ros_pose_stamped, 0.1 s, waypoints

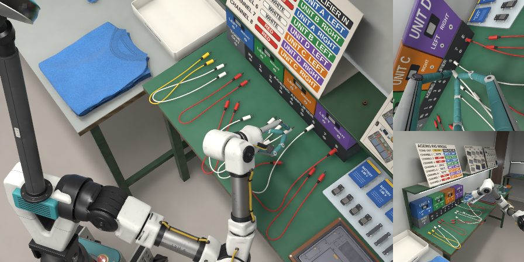R 521 -608 101, 61 -46 -65, -52 40 -76, 13, tips 0 -24 200, 7 0 198, -7 0 197. Base. Camera -341 -785 1829, 41 22 -89, 33 -94 -9
pose: {position: {x: 0.5211, y: -0.6083, z: 0.1011}, orientation: {x: -0.403, y: 0.814, z: -0.373, w: 0.188}}
gripper: {position: 0.0128}
thumb: {thumb_x: 0.0000, thumb_y: -0.0242, thumb_z: 0.1997}
index: {index_x: 0.0072, index_y: 0.0005, index_z: 0.1975}
middle: {middle_x: -0.0070, middle_y: 0.0005, middle_z: 0.1973}
base: {forward: 0.0000, left: 0.0000, turn_left: 0.000}

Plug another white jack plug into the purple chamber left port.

pose: {position: {x: 0.5330, y: -0.6730, z: 0.1161}, orientation: {x: -0.400, y: 0.813, z: -0.379, w: 0.186}}
gripper: {position: 0.0156}
thumb: {thumb_x: 0.0000, thumb_y: -0.0243, thumb_z: 0.1997}
index: {index_x: -0.0089, index_y: -0.0009, index_z: 0.1920}
middle: {middle_x: 0.0090, middle_y: -0.0015, middle_z: 0.1917}
base: {forward: -0.0001, left: 0.0004, turn_left: 0.000}
